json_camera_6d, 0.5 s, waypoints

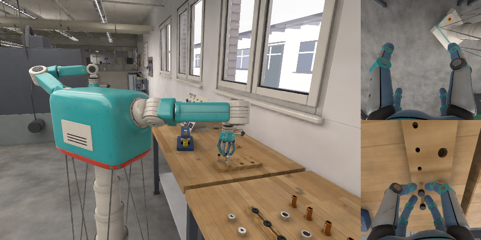R 245 179 1121, -2 97 25, -57 20 -80, 25, tips 0 -20 123, 20 0 123, 0 19 123, -19 0 123. L -562 -119 1383, -1 97 26, 87 14 -48, 126, tips 0 73 123, 73 0 123, 0 -73 123, -73 0 123. Base. Camera 529, 1 -97 -26
{"right": {"position": [0.245, 0.179, 1.121], "rotation": [0.825, 0.155, -0.544, -0.565, 0.198, -0.801], "gripper": 0.025, "thumb": [0.000, -0.020, 0.123], "index": [0.020, 0.000, 0.123], "middle": [0.000, 0.019, 0.123], "ring": [-0.019, 0.000, 0.123]}, "left": {"position": [-0.562, -0.119, 1.383], "rotation": [0.500, -0.220, 0.837, 0.866, 0.141, -0.480], "gripper": 0.126, "thumb": [0.000, 0.073, 0.123], "index": [0.073, 0.000, 0.123], "middle": [0.000, -0.073, 0.123], "ring": [-0.073, 0.000, 0.123]}, "base": [0.000, 0.000, 0.000]}

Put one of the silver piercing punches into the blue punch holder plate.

{"right": {"position": [0.245, 0.179, 1.120], "rotation": [0.825, 0.149, -0.546, -0.565, 0.192, -0.802], "gripper": 0.014, "thumb": [0.000, -0.013, 0.123], "index": [0.013, 0.000, 0.123], "middle": [0.000, 0.013, 0.123], "ring": [-0.014, 0.000, 0.123]}, "left": {"position": [-0.562, -0.119, 1.383], "rotation": [0.500, -0.220, 0.837, 0.866, 0.141, -0.480], "gripper": 0.126, "thumb": [0.000, 0.073, 0.123], "index": [0.073, 0.000, 0.123], "middle": [0.000, -0.073, 0.123], "ring": [-0.073, 0.000, 0.123]}, "base": [0.000, 0.000, 0.000]}
